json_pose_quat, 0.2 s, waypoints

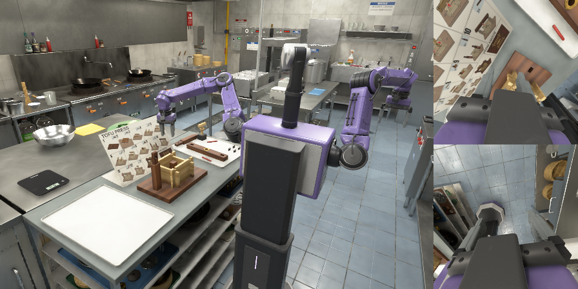R 526 -363 379, 0 0 -100, 0 -100 0, 94. L 117 702 215, 9 3 -100, 33 -94 0, 50. Base. Camera -967 -268 805, 78 46 -42, 52 -86 2
{"right": {"position": [0.526, -0.363, 0.379], "rotation": [0.000, 1.000, 0.000, 0.001], "gripper": 0.094}, "left": {"position": [0.117, 0.702, 0.215], "rotation": [0.008, -0.984, -0.169, -0.045], "gripper": 0.050}, "base": [0.000, 0.000, 0.000]}

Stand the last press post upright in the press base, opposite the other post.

{"right": {"position": [0.528, -0.363, 0.378], "rotation": [0.000, 1.000, 0.000, 0.000]}, "left": {"position": [0.119, 0.702, 0.214], "rotation": [0.008, -0.985, -0.170, -0.043]}, "base": [0.024, 0.000, -0.001]}
